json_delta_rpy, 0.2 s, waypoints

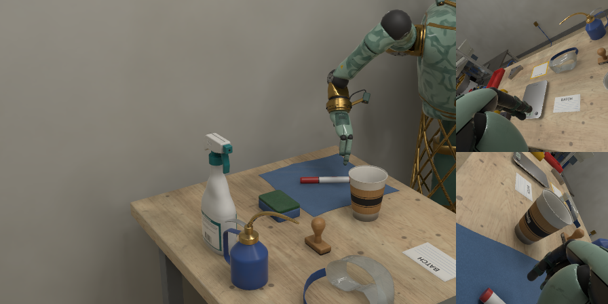R 342 -296 976, 0 0 -100, 97 24 0, 24, tips 12 14 104, 13 65 105, 5 37 62. L 378 -37 1250, 0 0 -100, -100 0 0, 81, tips 13 10 103, 18 -89 104, 3 -89 105. Camera 1943 -129 1739, -87 -26 -42, -27 96 -3

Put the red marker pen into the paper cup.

{"right": {"position": {"x": 1.7, "y": 2.3, "z": -28.5}, "rotation": {"roll": 0.1, "pitch": 0.1, "yaw": 0.5}, "thumb": {"thumb_x": -0.2, "thumb_y": -0.3, "thumb_z": 0.0}, "index": {"index_x": -0.1, "index_y": 0.1, "index_z": -0.3}, "middle": {"middle_x": 0.0, "middle_y": 0.0, "middle_z": 0.1}}, "left": {"position": {"x": -0.1, "y": 0.0, "z": -0.2}, "rotation": {"roll": -0.1, "pitch": 0.0, "yaw": 0.0}}}
